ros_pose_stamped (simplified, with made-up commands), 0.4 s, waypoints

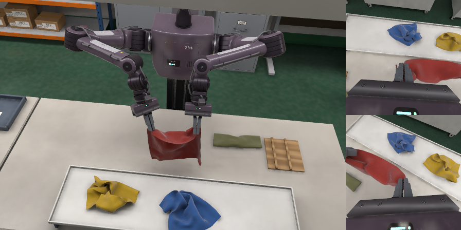R 491 -96 1089, 44 31 -84, 58 -81 0, 3. L 488 98 1089, 54 1 -84, 1 -100 0, 3. Base. Camera 1406 46 2130, -69 -4 -72, -9 100 3
right_pose: {position: {x: 0.4910, y: -0.0958, z: 1.0893}, orientation: {x: -0.914, y: -0.295, z: -0.266, w: 0.086}}
right_gripper: {position: 0.0029}
left_pose: {position: {x: 0.4883, y: 0.0975, z: 1.0886}, orientation: {x: -0.960, y: -0.006, z: -0.279, w: 0.003}}
left_gripper: {position: 0.0029}
base: {forward: 0.0000, left: 0.0000, turn_left: 0.000}

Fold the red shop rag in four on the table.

right_pose: {position: {x: 0.4540, y: -0.0953, z: 1.0644}, orientation: {x: -0.923, y: -0.298, z: -0.233, w: 0.072}}
right_gripper: {position: 0.0050}
left_pose: {position: {x: 0.4506, y: 0.0974, z: 1.0642}, orientation: {x: -0.970, y: -0.006, z: -0.243, w: 0.003}}
left_gripper: {position: 0.0044}
base: {forward: 0.0000, left: 0.0003, turn_left: 0.000}
